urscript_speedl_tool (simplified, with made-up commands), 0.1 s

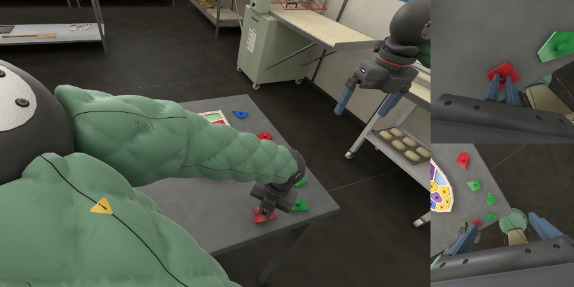R 402 308 472, 0 100 0, 100 0 3, 110. L 195 594 336, 0 100 0, 88 0 -48, 13. Base. Camera 615, 5 69 72, 100 -8 0

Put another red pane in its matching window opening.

right: speedl(in_tool([0.000, 0.000, 0.000, 0.00, 0.00, 0.00]), a=5)
right: rq_move(0)
left: speedl(in_tool([0.003, -0.010, -0.020, 0.00, 0.00, 0.00]), a=5)
left: rq_move(234)
set_base([0.000, 0.000, 0.00])
